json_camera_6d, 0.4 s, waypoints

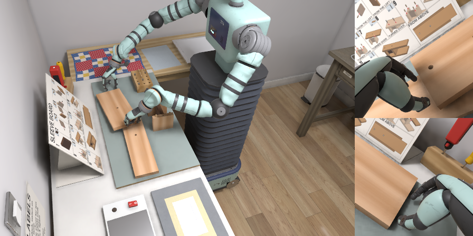R -364 -167 1521, 12 89 45, -88 30 -36, 24, tips 13 14 105, 13 64 105, 5 36 62. L -211 25 1307, -14 58 80, 88 -30 37, 24, tips 13 -14 104, 13 -65 106, 5 -36 62. Base. Camera 1867, 5 -71 -70
{"right": {"position": [-0.364, -0.167, 1.521], "rotation": [0.457, 0.351, -0.817, -0.881, 0.302, -0.363], "gripper": 0.024, "thumb": [0.013, 0.014, 0.105], "index": [0.013, 0.064, 0.105], "middle": [0.005, 0.036, 0.062]}, "left": {"position": [-0.211, 0.025, 1.307], "rotation": [-0.452, -0.757, 0.472, 0.881, -0.295, 0.370], "gripper": 0.024, "thumb": [0.013, -0.014, 0.104], "index": [0.013, -0.065, 0.106], "middle": [0.005, -0.036, 0.062]}, "base": [0.000, 0.000, 0.000]}

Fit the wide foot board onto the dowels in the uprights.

{"right": {"position": [-0.362, -0.157, 1.525], "rotation": [0.457, 0.354, -0.816, -0.882, 0.301, -0.364], "gripper": 0.024, "thumb": [0.013, 0.014, 0.105], "index": [0.013, 0.064, 0.105], "middle": [0.005, 0.037, 0.062]}, "left": {"position": [-0.212, 0.028, 1.314], "rotation": [-0.448, -0.759, 0.472, 0.883, -0.292, 0.367], "gripper": 0.023, "thumb": [0.013, -0.014, 0.104], "index": [0.013, -0.065, 0.106], "middle": [0.005, -0.036, 0.062]}, "base": [0.000, 0.000, 0.000]}
